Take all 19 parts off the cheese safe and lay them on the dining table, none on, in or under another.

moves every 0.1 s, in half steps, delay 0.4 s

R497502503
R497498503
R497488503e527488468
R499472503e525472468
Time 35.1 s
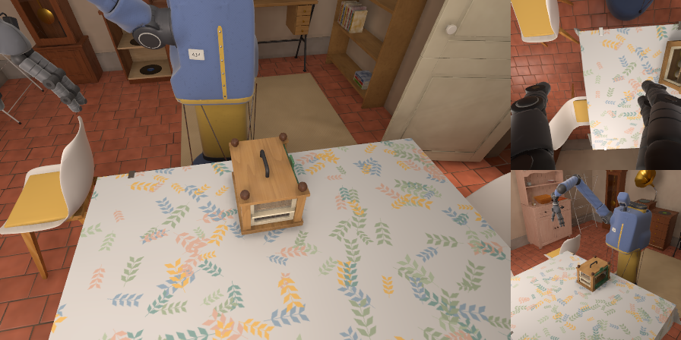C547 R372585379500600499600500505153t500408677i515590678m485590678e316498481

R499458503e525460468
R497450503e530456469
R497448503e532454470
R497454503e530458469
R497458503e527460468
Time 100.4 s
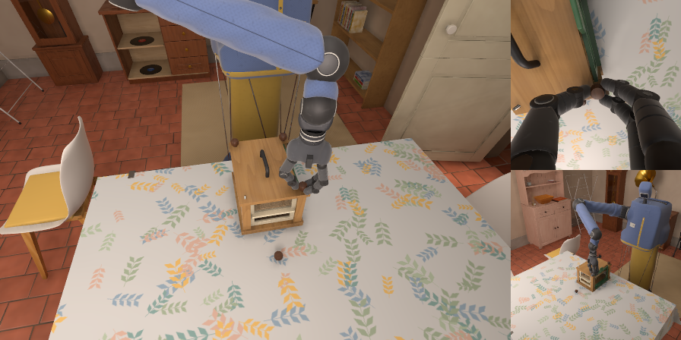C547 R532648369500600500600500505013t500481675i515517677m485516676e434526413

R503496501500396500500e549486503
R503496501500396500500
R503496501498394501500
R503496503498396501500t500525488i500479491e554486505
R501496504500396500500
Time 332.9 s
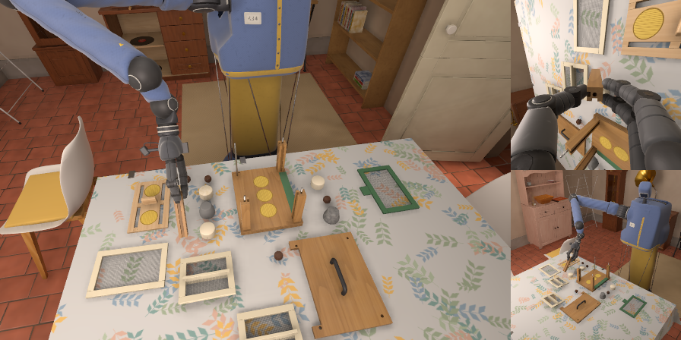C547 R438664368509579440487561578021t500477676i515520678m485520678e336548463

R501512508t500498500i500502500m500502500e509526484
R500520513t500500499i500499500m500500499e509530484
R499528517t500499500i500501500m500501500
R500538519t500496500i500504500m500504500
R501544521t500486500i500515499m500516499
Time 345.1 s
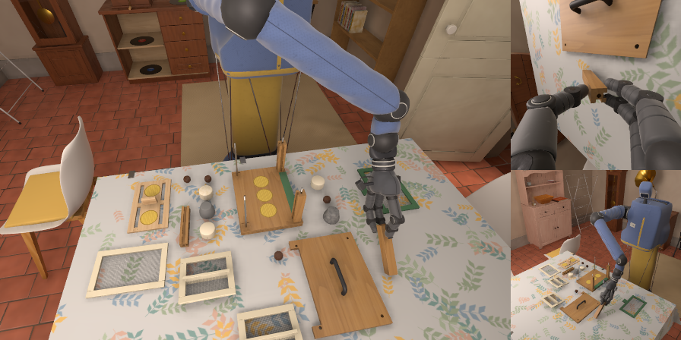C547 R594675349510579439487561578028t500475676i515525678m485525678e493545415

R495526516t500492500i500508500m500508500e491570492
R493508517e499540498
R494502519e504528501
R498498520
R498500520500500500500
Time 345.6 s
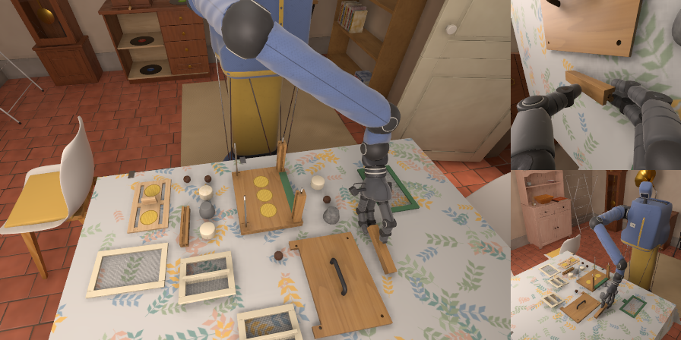C547 R593686353510579440487561578055t500460677i515539678m485538678e491556413

R496500520i500499500
R493500523
R492500528
R494500521
hold
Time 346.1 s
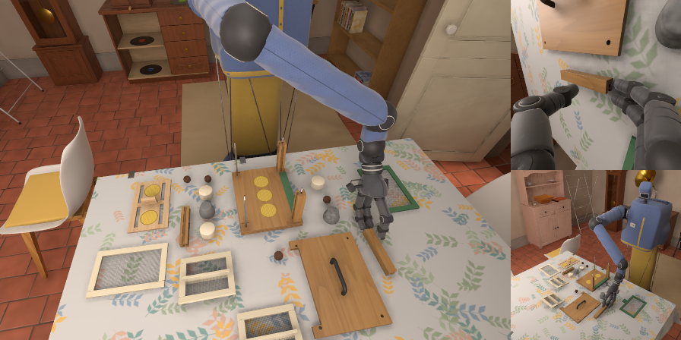C547 R592686357510579439487562578059t500458676i515541678m485540678e491556413

hold
R499502503
hold
hold
R497500503
R494500502
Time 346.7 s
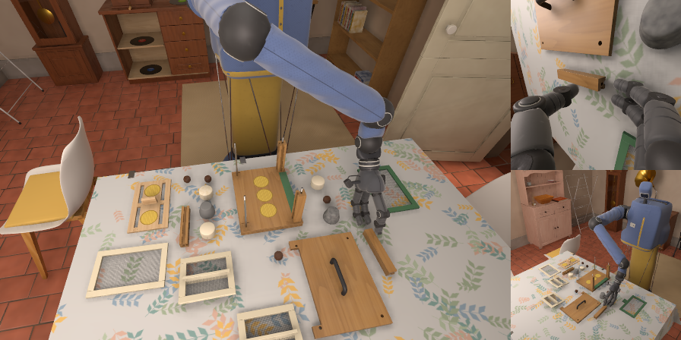C547 R592686361510579439487561578059t500458676i515540678m485540678e491555413

hold
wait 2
R497478503
R492452503t500504500i500496500m500496500
R474428504506500500500t500505500i500495500m500495500
R452420508513500502500t500505500i500495500m500495500e448462490
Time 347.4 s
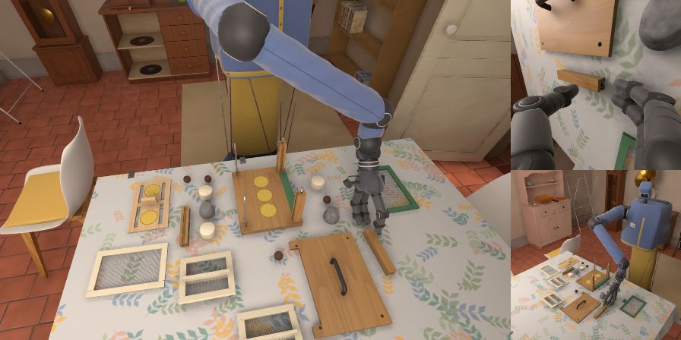C547 R591686360510579439487562578059t500458676i515540678m485540678e490555413

R433418508522500503500t500505500i500495500m500495500e431454489
R423424509529500505500t500501500i500498500m500499500
R416428507534502508500t500504499i500496499m500496499
R414432508536502507500t500501500i500499500m500499500
R413434510538500506500t500504499i500497499m500497499
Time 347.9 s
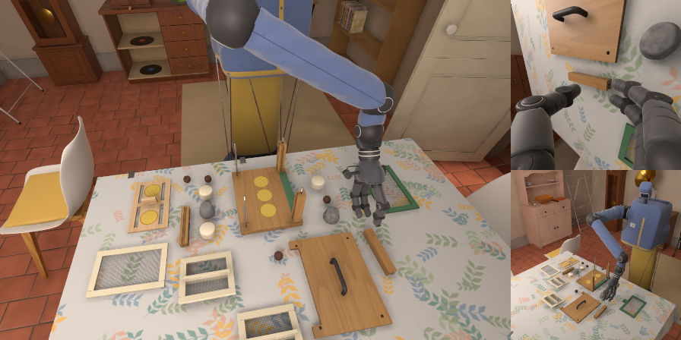C547 R585671362510582444486557581050t500463677i515535678m485535678e478541412

R408434510538500506500t500501500i500499500m500499500
R406438510536502507500t500503500i500497500m500497500
R406444510536502507500t500499501i500501501m500500501e461486503
R409448511534500506500e476464510
R413452510529500505500i500501500e480468511
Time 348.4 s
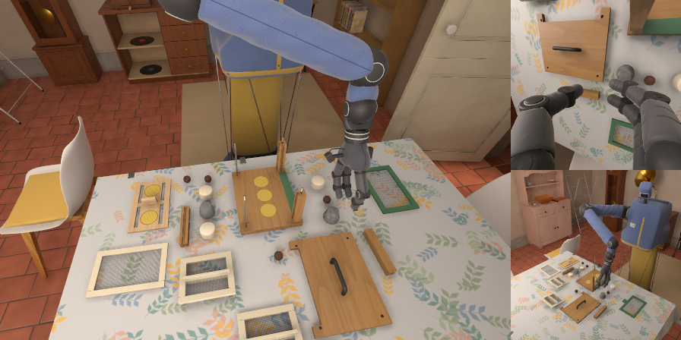C547 R560651364505596474484527595041t500468676i515531678m485531677e454530411

R425466510518500504500
R442488509509500503500
R466510507505500503500
R489522504
R501520502
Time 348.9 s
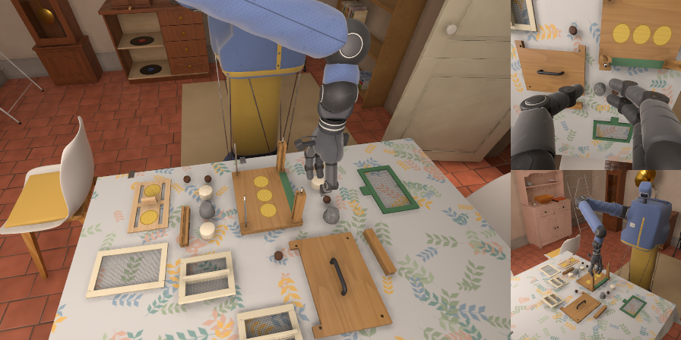C547 R539638367501600497483503599042t500467677i515531678m485531678e438519415

R503510503
hold
R499502504
hold
hold
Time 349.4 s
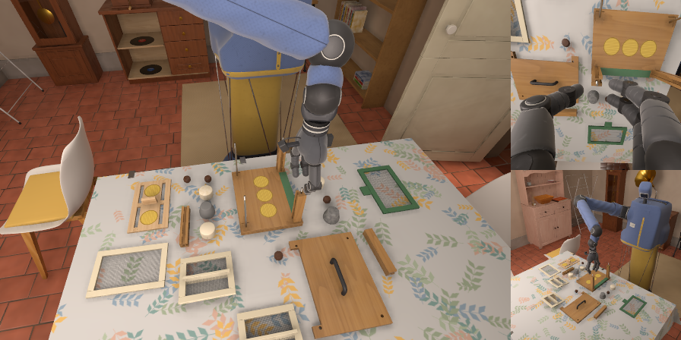C547 R533641368500600500483500599042t500467677i515531678m485531678e436521415

hold
hold
hold
R504500505
hold
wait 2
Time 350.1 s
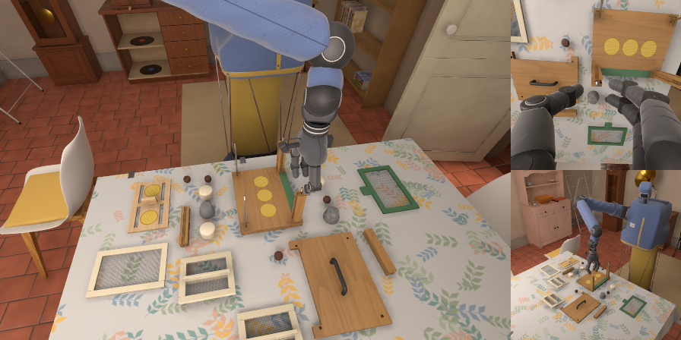C547 R533641368500600500483500599042t500467677i515531678m485531678e436521414

R499524504
R500546506t500505500i500496500m500495500
R500562506i500495500m500494500
R500562506t500505500i500495500m500494500
R500556506t500505500i500495500m500494500e532552483
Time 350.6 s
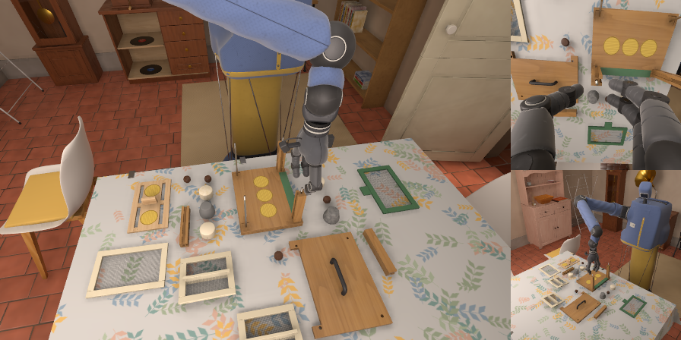C547 R533644368500600500483500599042t500467677i515531678m485531678e436522414

R499542504t500505500i500495500m500494500
R501524504t500505500i500495500m500494500
Rt500505500i500495500m500494500
Rt500500499i500495500m500499500
Rt500503499i500499500m500497499
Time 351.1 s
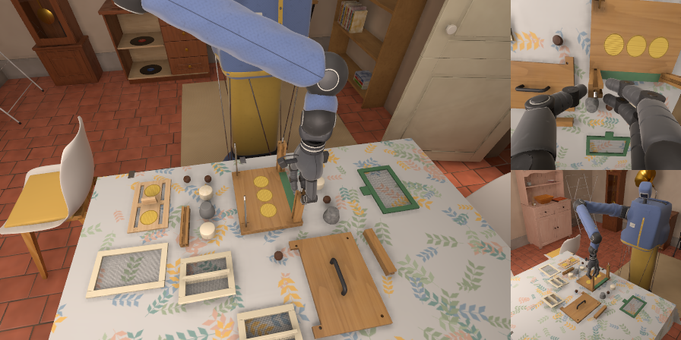C547 R533657369500600500483500599026t500475677i515524678m485522678e437530411

Rt500507498i500498499m500495498
Rt500510497i500496498m500493497
R501496504i500495498
R501482504t500509497i500494498m500493498
R501464504
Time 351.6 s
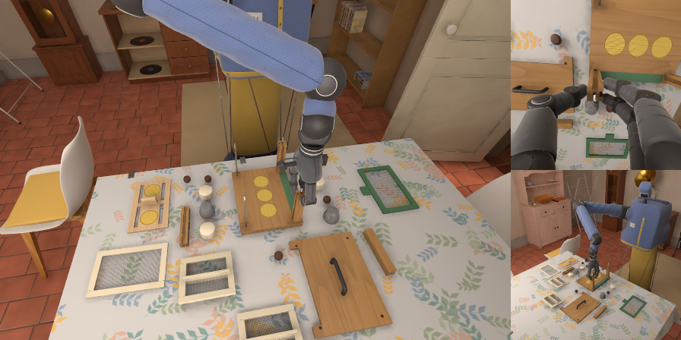C547 R533658369500600500483500599022t500476677i515521678m485520679e437531411

R501436504m500493498
R501412502
R499396503e523460511
R501392504e534438520
R501388502e540426527
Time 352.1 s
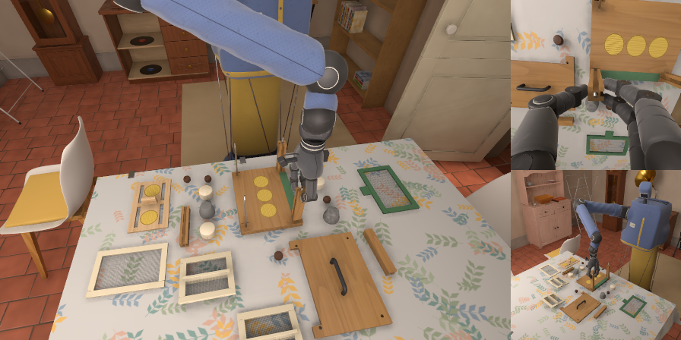C547 R534651369500600500483500599021t500477677i515521678m485520678e436526412

R501394502e539442523
R503410501
R503432501
R501464502i500492498m500497499
hold
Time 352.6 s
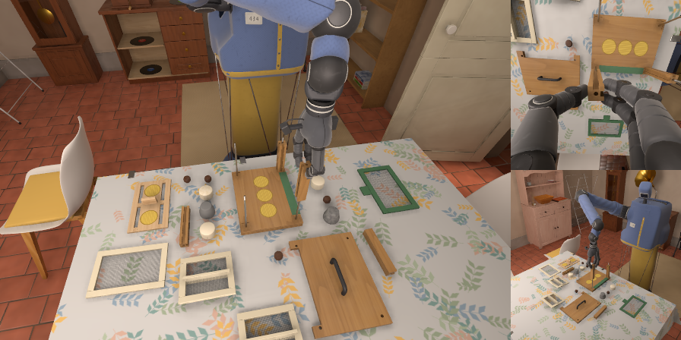C547 R533620369500600500483500599019t500479676i515521678m485518678e436505421

R499502504i500491497m500499500
hold
hold
hold
R519500513
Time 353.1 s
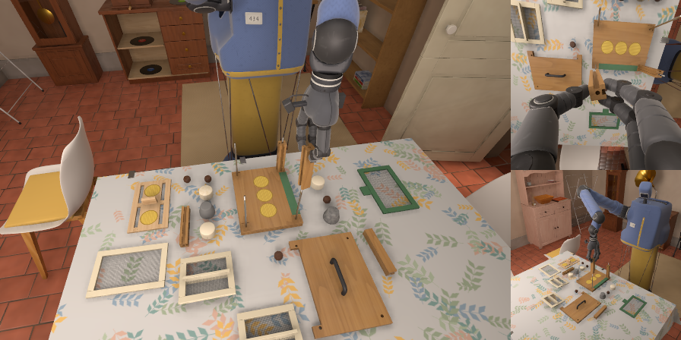C547 R534613368500600500483500599016t500480676i515521678m485515677e436501423

R539504521496500499500
R562520534489500499500
R575536542482500497500e565532480
R583550548475500496500e570534481
R581556547468500494500
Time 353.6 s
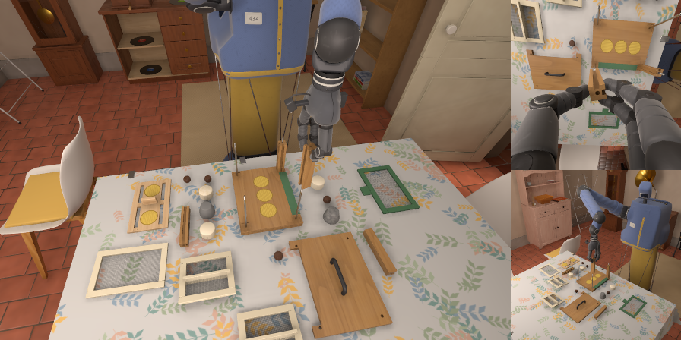C547 R537613370500600499483501599016t500480676i515521678m485515677e439501423

R579564547466500494500
R577568546466500492500
R573574543466500492500
R568580540466500492500e601556487
R563586538466500494500e606562490
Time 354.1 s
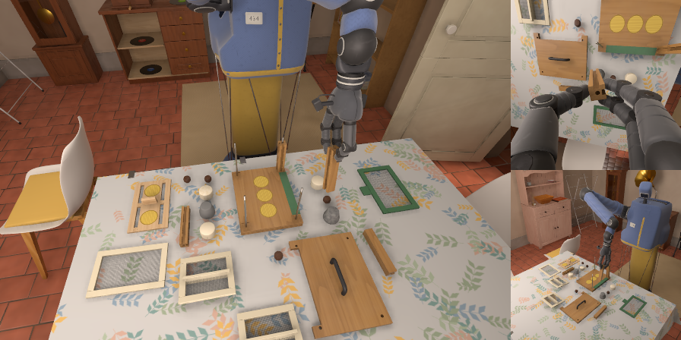C547 R558626381503597476484524596016t500480676i515521678m485515677e453504421

R556590536466500494500e609572491
R546596529471500495500e601582492
R533594523477500495500e583588491
R518584515484500497500e557586487
R505566509e528574484
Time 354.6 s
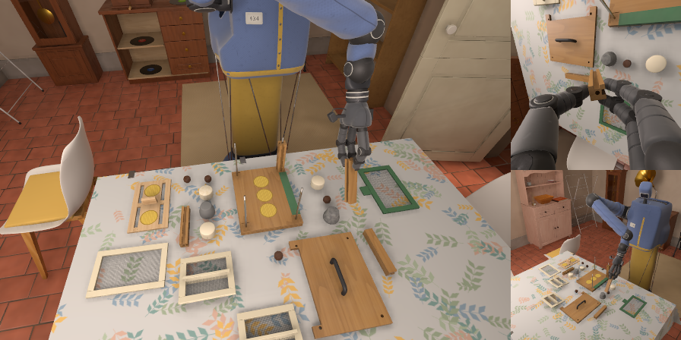C547 R576647389508586449486551585016t500480676i515521678m485515677e479514420

R499546504e508554485
R497532505t500505499i500493498
R497516503497500499500t500502499i500498499m500499500
R497510505t500499500i500501500m500501500
R499512509t500498500i500502500m500502500
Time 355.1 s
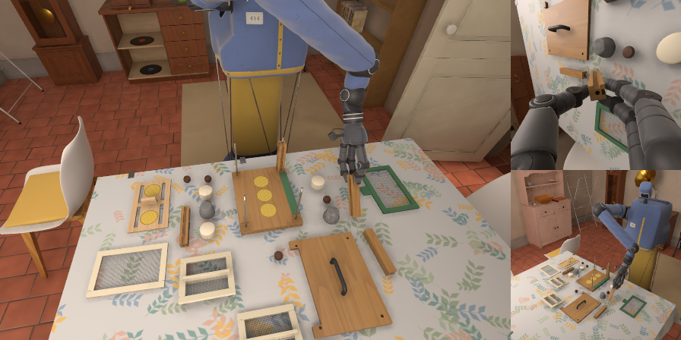C547 R581667392509579440487561578016t500480676i515521678m485515677e493527420

R497520511t500499500i500499500m500501500
R495530516t500499500i500501500m500502500
R496538518t500496500i500503500m500504500
R494544521t500486500i500513499m500516500
R495550523t500495500i500505499m500507500e494572481
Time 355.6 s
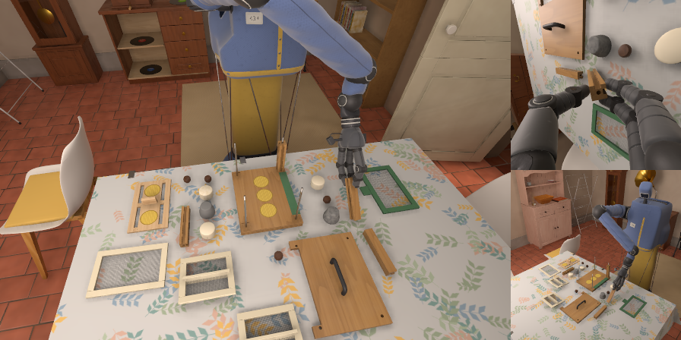C547 R581671393510579439487562578020t500478676i515523678m485516677e495530420

R496548520t500491500i500508500m500512501
R497542516t500496500
R496524514t500490500i500510500m500513500
R496510518i500507500m500509500
R494500521i500505500m500506500
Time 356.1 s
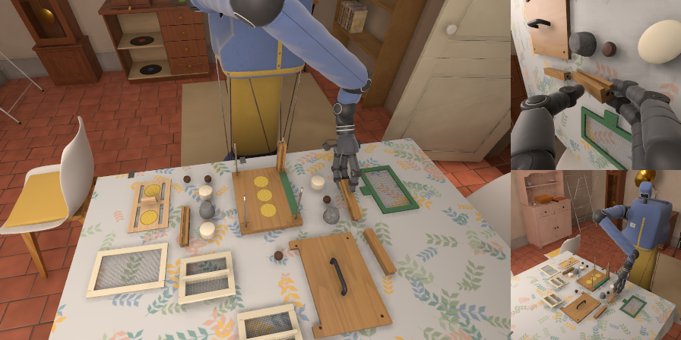C547 R580684398510579439487562578042t500467676i515533678m485529678e498541418

R494500521
R496500518
R496500520
R496500525
R495500529
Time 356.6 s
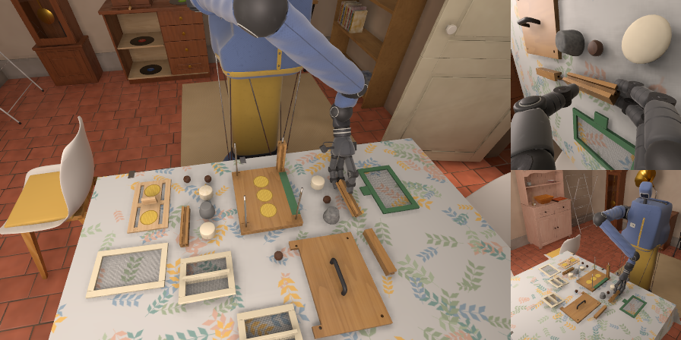C547 R579686401510579439487562578059t500459676i515541678m485540678e499544418

R494500521
R497500509
hold
hold
hold
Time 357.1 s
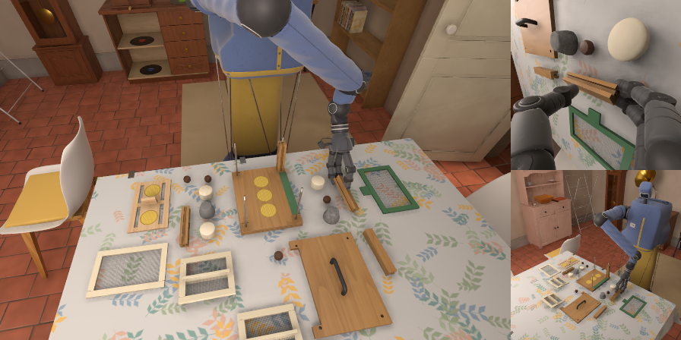C547 R578686406510579439487562578060t500459676i515541678m485540678e501544419

hold
R497498503
hold
R497500503
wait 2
R497476505
R494452506502500499500t500504500i500496500m500496500
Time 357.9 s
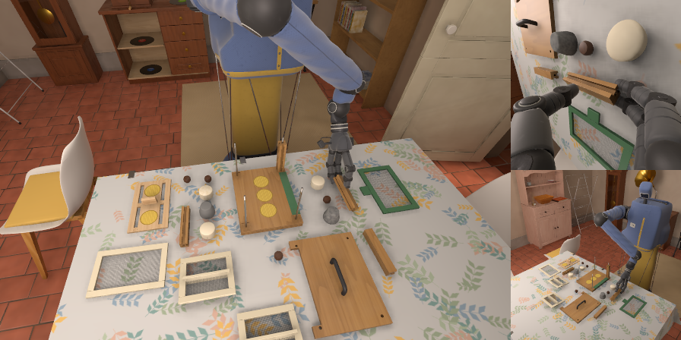C547 R578686406510579439487562578060t500459676i515542678m485540678e501544419

R476430510506500500500t500505500i500495500m500495500e445458487
R455420517513500502500i500495500m500495500e418444483
R438420523523500505500t500505500i500495500m500495500
R428424524530500507500t500504500i500495500m500496500
R422428526534500506500t500501500i500498500m500498500
R420432527535500505500t500504499i500496499m500496499
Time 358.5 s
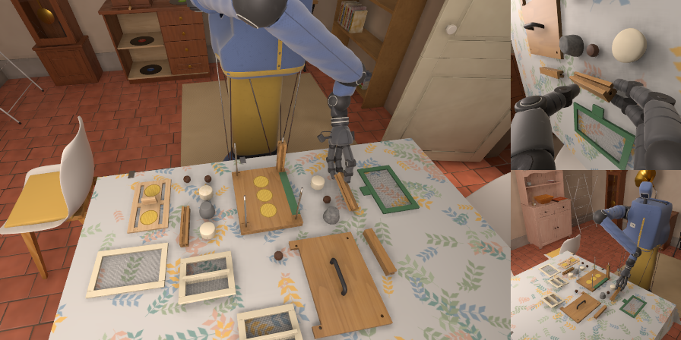C547 R575675407510580441487560579053t500462676i515538678m485537678e493532418

R417434530538500506500t500501500i500499500m500499500e359480488
R417436530538500506500t500504499i500497499m500497499e370484495
R415438530536502507500t500499500i500499500m500501500
R413442529536502507500
R413448529534500508500t500498501
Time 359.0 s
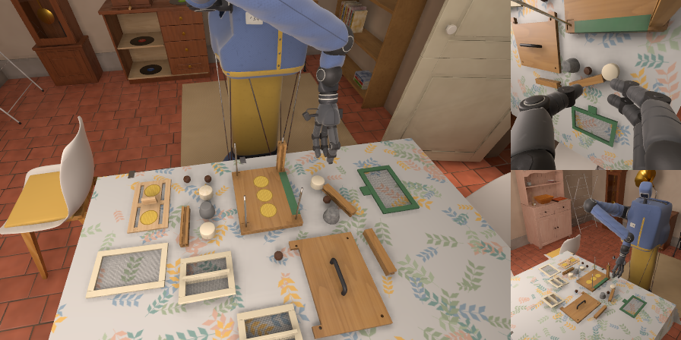C547 R556656414506593464484536592042t500467676i515533678m485531678e460518416

R419454529529500505500
R431470527520500504500e427506508
R446490522
R473508515
R492520507
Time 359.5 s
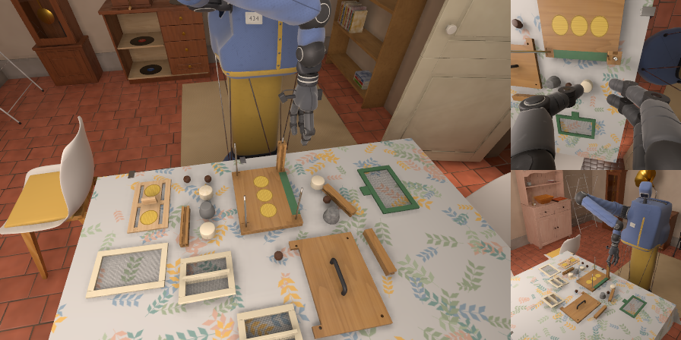C547 R531639423501600495483505599043t500467676i515531678m485532678e429512418

R503520503
R503512503
R501504504501500502500
hold
hold
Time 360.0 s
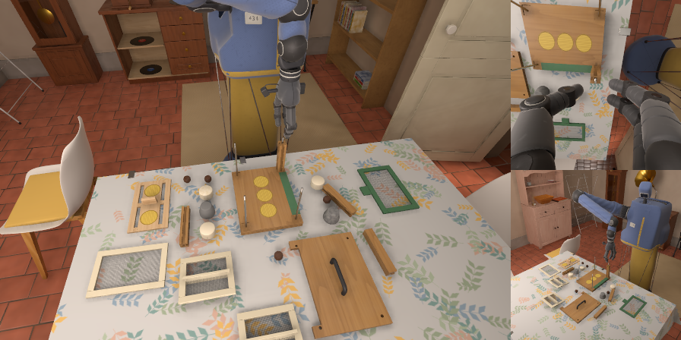C547 R524640425500600500483500599043t500467677i515531678m485532678e422513419

hold
hold
hold
R506500504
hold
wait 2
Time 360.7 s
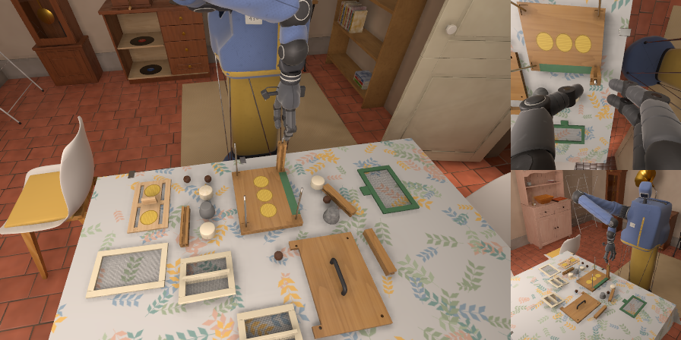C547 R524641425500600500483500599043t500467677i515531678m485532678e423513419

R501522502
R499546503t500504500i500497500m500497500
R499562503t500505500i500496500m500496500
R499564503t500505500i500496500e511556477
R499556504t500505500i500496500m500496500e510550480
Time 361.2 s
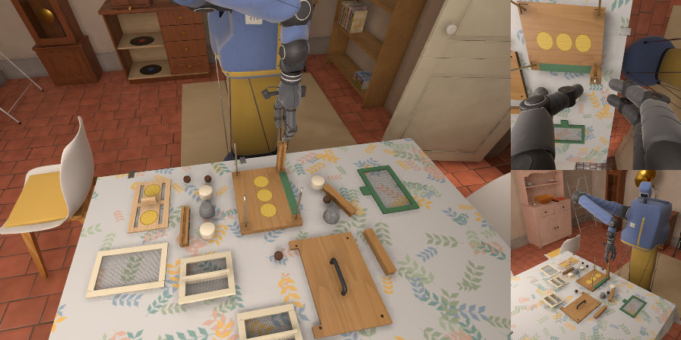C547 R524641425500600500483500599043t500467677i515531678m485532678e423514418

R499542504t500505500i500496500m500496500e511544484
R501524504t500505500i500496500m500496500
Rt500505500i500496500m500496500
Rt500505500i500496500m500496500
Rt500499500i500496500m500496500
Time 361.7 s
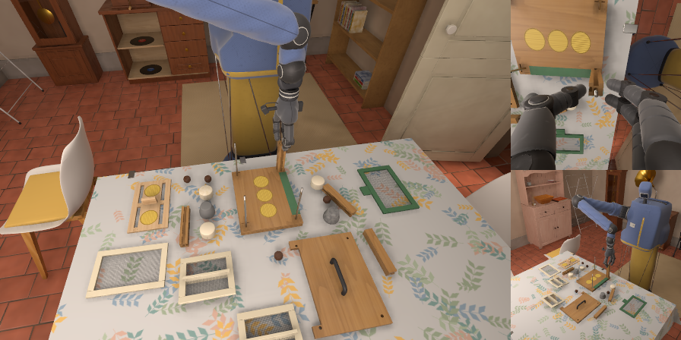C547 R523656425500600500483500599031t500473677i515526678m485527678e426524414

Ri500501500m500496500
Rt500504499i500499500m500499500
R501496504t500509498i500497499
R501484504t500510497i500495499m500498499
R501464504t500507498i500496499
R501434504i500495498m500496498
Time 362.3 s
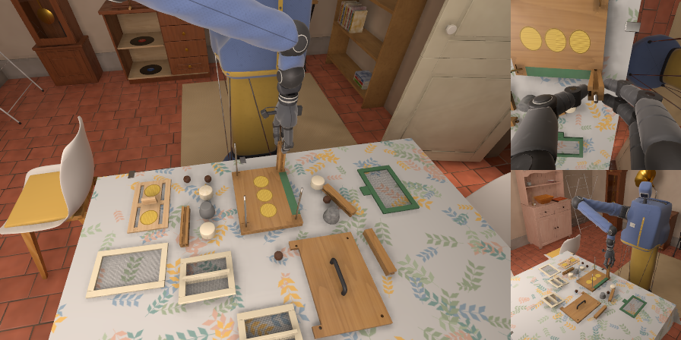C547 R523658425500600500483500599023t500476677i515522678m485521678e426525414

R501410504t500505498i500497499m500497499e485458518
R501398504e487446523
R503392503e485448524
R503390501i500496499e485452524
R503394501t500503499i500496499e487456523
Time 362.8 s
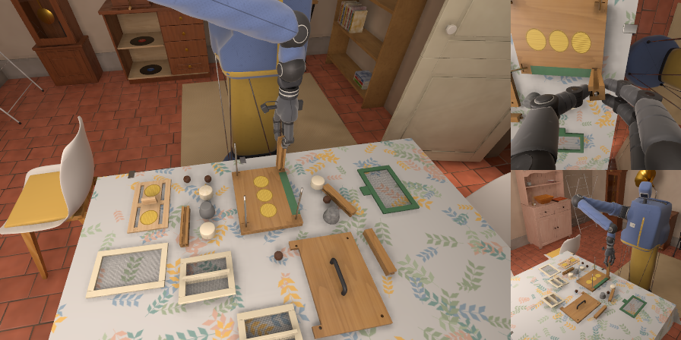C547 R523648425500600500483500599020t500480677i515522678m485521678e423517418

R503410503t500504499i500495499e498452526
R505430503m500499500e508442531
R503462503t500505498i500494498m500498499e513462519
R503488503t500506498i500493497e512496498
Ri500492497m500498499e513514487
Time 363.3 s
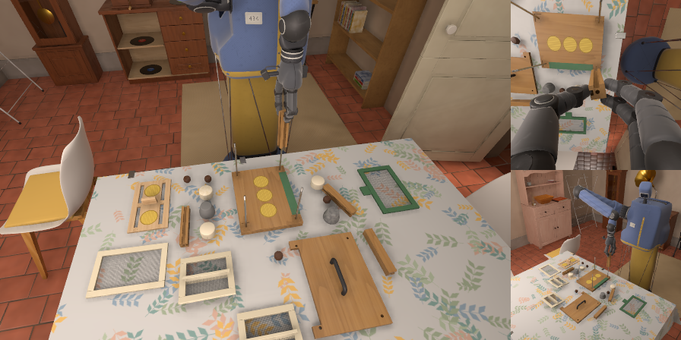C547 R523620425500600500483501599018t500480676i515522678m485519677e418499427

Rt500504499i500493498m500499500
R504498505t500503499i500494498m500501500
R518492509500498500500
R536490513497494499500
R563506517493484498500t500502500i500495499m500501501
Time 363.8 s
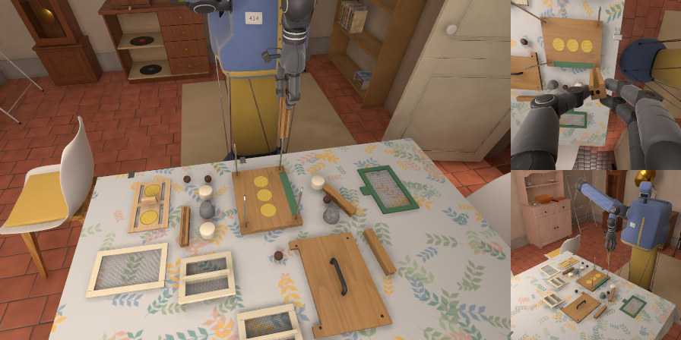C547 R523613425500600500483500599016t500481676i515522678m485518676e418491432

R581526521489472497500t500501500i500496499m500501501
R590542523484458495500e592522473
R588548523480448490500t500503499e578526476
R584550525478442486500t500504499i500495499m500499500e563536473
R580552524477440482500t500505498i500495498e548550467
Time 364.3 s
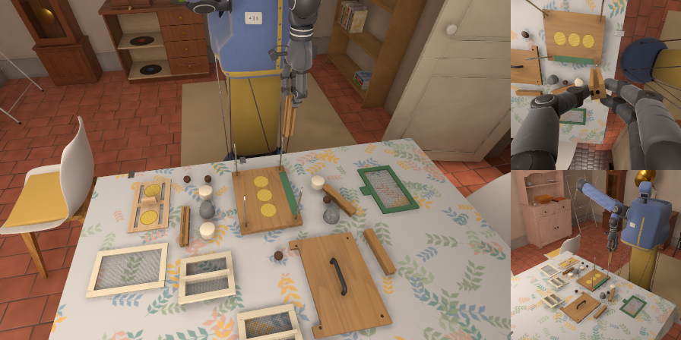C547 R532613427501600497475503597018t500480677i515522678m485519677e430491430

R577556523479440482500t500505498i500494498m500498499e529564461
R577558521482440479500t500506498i500493498m500498499e515578457
R574560520486440477500m500498499e496592451
R574560520487440475500t500506498i500492498m500498500e482608445
R571562518489440472500t500506498i500491498m500498500e469620445
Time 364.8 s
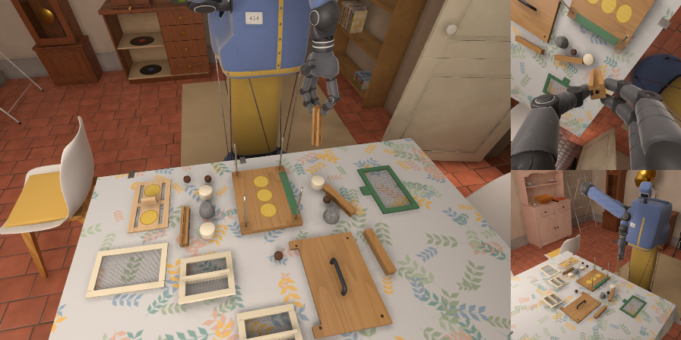C547 R555626432515597483434523572018t500481676i515522678m485519677e448496426

R571564518492440471500
R570566515495440472500
R570570513497442472500
R566574514500452475500e482638464
R559576514502464480500e504620473
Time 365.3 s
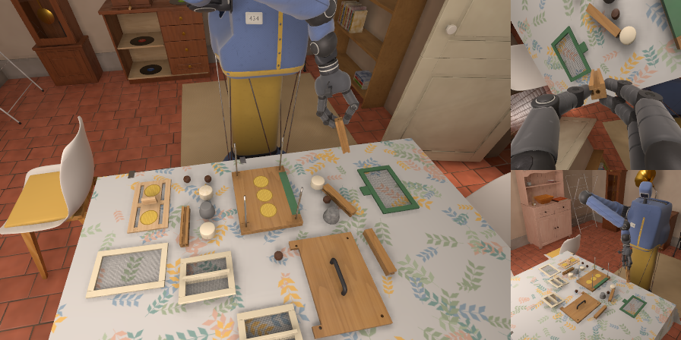C547 R576642436542590488414544525016t500482676i515522678m485517677e448517415

R544568511502478487500
R524556509500490494500
R508540504i500490497
R501532502t500505499i500493498
R498520501t500502499i500498499
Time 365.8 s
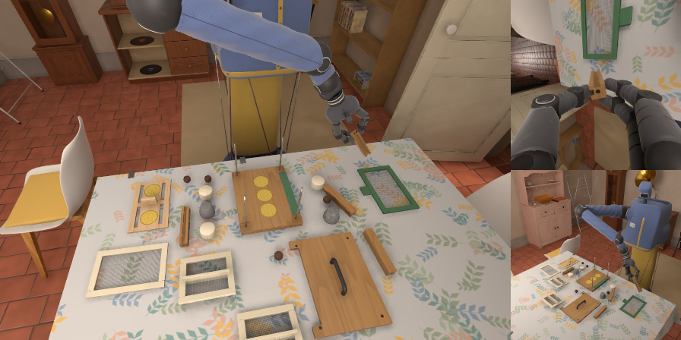C547 R595662440560580510421560488015t500482676i515522679m485516677e448544408

R496512501t500499500i500501500m500501500
R494512502t500497500i500502500m500502500
R490520501t500499500i500499500m500501500
R487530500t500499500i500500499m500502500
R483538499t500496500i500503499m500504500
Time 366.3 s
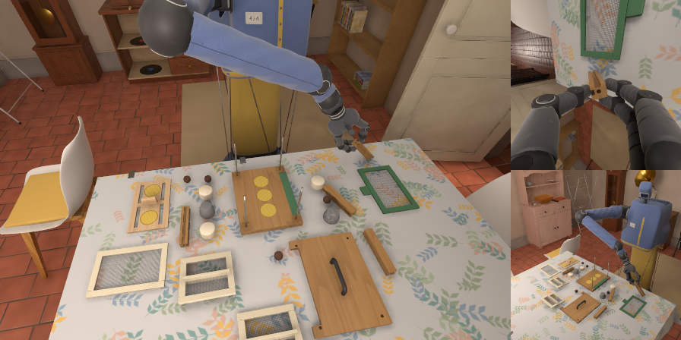C547 R596669440561579510422561487016t500482676i515524679m485516677e449550407

R482546502t500485500i500513499m500514501e491544497
R482550502t500492500i500505500m500506501e491550497
R485548501t500490500i500508500m500511501e491548497
R489540499t500496500i500503500e495544497
R487528500500500500500t500490500i500509500m500512500e491532499
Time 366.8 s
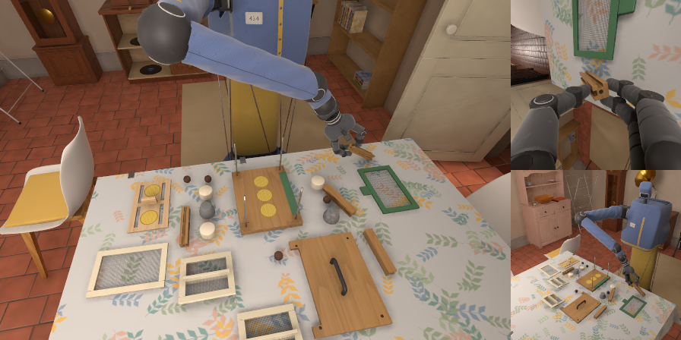C547 R593676440561579510422561487024t500477676i515527678m485520677e447556406

R485510499m500509500
R484502501
R483498499
R485500499
R483500499i500498500
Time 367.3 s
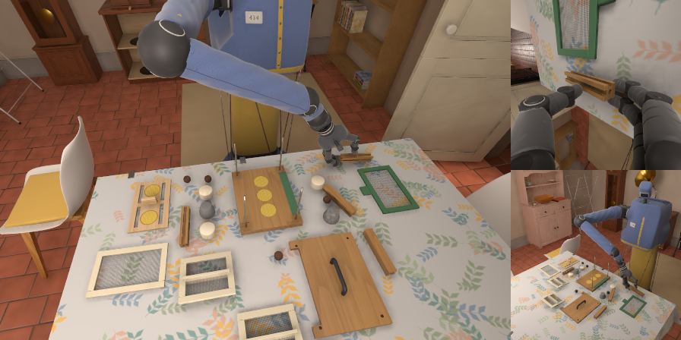C547 R589686439561579510422561487056t500460677i515540678m485538678e444562406

R479502501
R475502500
R483502499
hold
hold
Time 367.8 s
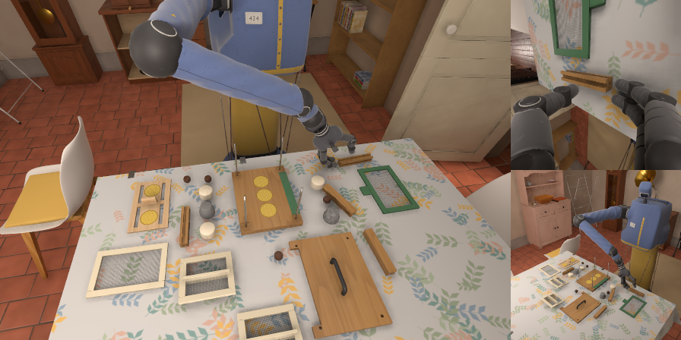C547 R584685438561579510422562487060t500458677i515541678m485540678e439562406

hold
hold
R499500503
R498500501
hold
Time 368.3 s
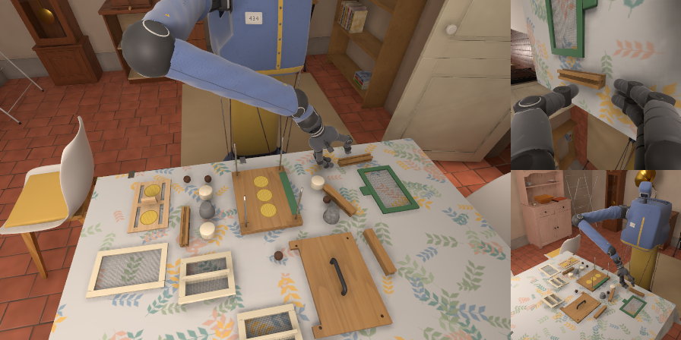C547 R582686438561579510422562487059t500458677i515540678m485540678e437562406

hold
hold
R499480503
R499454503t500496500i500504500m500504500e494476502
R501426504t500487500i500512500m500513500e495452504
R502410506499500504500t500485500i500515500m500515500e500438506
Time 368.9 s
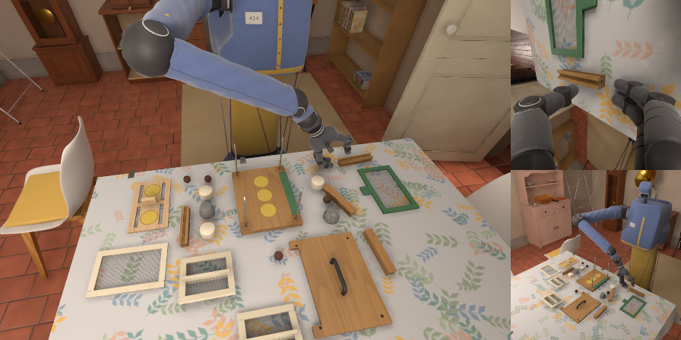C547 R581685438561579510422562487059t500458677i515540678m485540678e437562406

R500402506498500513500e520412510
R498400513497500524500e546388516
R496398518494500534500e572372527
R496400525494498538500e587366539
R494398527492498540500
